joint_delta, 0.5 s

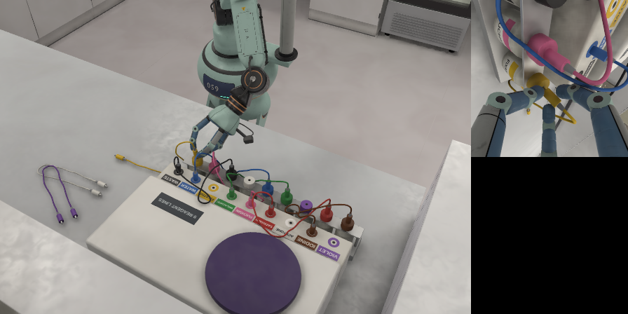R joints -38 34 96 -74 48 121, 574 248 127, 67 -33 -66, 58 -33 75, 21, tips 0 -17 147, 17 9 147, -17 9 147. Torso joints 298. Base. Camera 1342 798 1027, -62 -35 -70, -50 87 1

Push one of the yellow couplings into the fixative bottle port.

R515493467590492393503t500497500i501501500m500501500 B500500500
